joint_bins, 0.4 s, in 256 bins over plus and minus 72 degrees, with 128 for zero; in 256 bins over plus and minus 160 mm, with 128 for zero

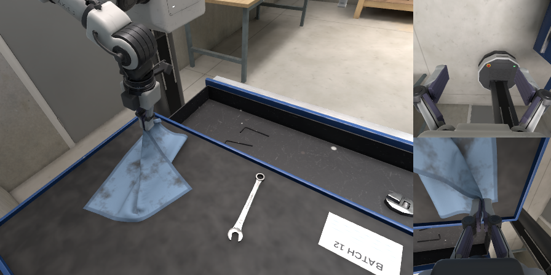R joints 151 56 101 -59 -66 93, 425 -535 193, -20 0 -98, -97 -13 20, 2. L joints 129 0 65 0 -64 0, 680 247 286, 0 0 -100, 0 -100 0, 96. Torso joints 686. Camera 852 -802 595, -46 54 -71, 81 58 -8

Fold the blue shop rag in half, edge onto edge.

129 141 134 113 127 128 11 128 128 128 128 128 128 255 128
